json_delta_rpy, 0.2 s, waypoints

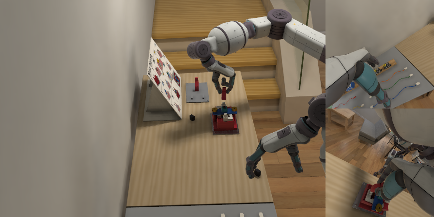R 690 -352 160, 0 1 -100, -100 10 0, 4, tips 22 40 153, 25 73 154, 9 56 79. L 614 433 349, 0 0 -100, -100 0 0, 119, tips 21 14 152, 30 -130 154, 6 -130 154. Base. Camera 873 1467 1257, 5 -84 -54, -100 -2 -7

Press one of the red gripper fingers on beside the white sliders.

{"right": {"position": {"x": 1.4, "y": 5.9, "z": -5.6}, "rotation": {"roll": -0.2, "pitch": -0.3, "yaw": 3.2}, "grip": 0.00, "thumb": {"thumb_x": 3.9, "thumb_y": 21.1, "thumb_z": -7.1}, "index": {"index_x": 1.9, "index_y": -20.8, "index_z": -7.9}, "middle": {"middle_x": 0.0, "middle_y": -0.8, "middle_z": 0.6}}, "left": {"position": {"x": -0.2, "y": -1.3, "z": 0.4}, "rotation": {"roll": 0.0, "pitch": -0.1, "yaw": 0.0}}, "base": {"forward": 0.0, "left": -0.1, "turn_left": 0.0}}
